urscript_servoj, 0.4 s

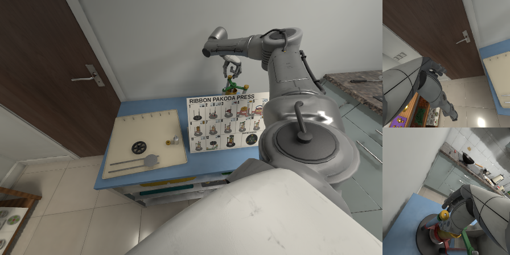R joints 75 74 -87 67 78 -103 137, 607 -687 225, 0 -1 -100, -64 -77 1, 32, tips 15 27 134, 26 76 136, 7 75 135, -11 45 64. L joints 62 69 -19 124 75 -106 57, 584 313 464, 0 0 -100, -100 0 0, 104, tips 9 10 133, 25 -112 135, 7 -113 135, -11 -113 131. Torso joints 748. Base. Head -35 50. Camera 120 -45 641, 52 -37 -77, -57 -82 0
servoj([1.3035, 1.2830, -1.5155, 1.1668, 1.3594, -1.7898, 2.3888]) # right
rq_move(175) # right
set_thumb([0.015, 0.027, 0.134]) # right
set_index([0.026, 0.076, 0.136]) # right
set_middle([0.007, 0.075, 0.135]) # right
set_ring([-0.011, 0.045, 0.064]) # right
servoj([1.0786, 1.2127, -0.3283, 2.1708, 1.3143, -1.8532, 0.9943]) # left
rq_move(0) # left
set_thumb([0.009, 0.010, 0.133]) # left
set_index([0.025, -0.112, 0.135]) # left
set_middle([0.007, -0.113, 0.135]) # left
set_ring([-0.011, -0.113, 0.131]) # left
set_torso([0.748])
set_base([0.000, 0.000, 0.0000])
set_head([-0.6108, 0.8795])

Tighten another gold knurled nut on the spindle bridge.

servoj([1.2347, 1.5551, -1.5347, 1.6001, 1.0882, -1.3292, 1.8745]) # right
rq_move(174) # right
set_thumb([0.014, 0.026, 0.134]) # right
set_index([0.025, 0.075, 0.136]) # right
set_ring([-0.011, 0.044, 0.070]) # right
servoj([1.0799, 1.2117, -0.3298, 2.1684, 1.3132, -1.8533, 0.9930]) # left
set_base([0.000, 0.000, 0.0001])
set_head([-0.6095, 0.8790])
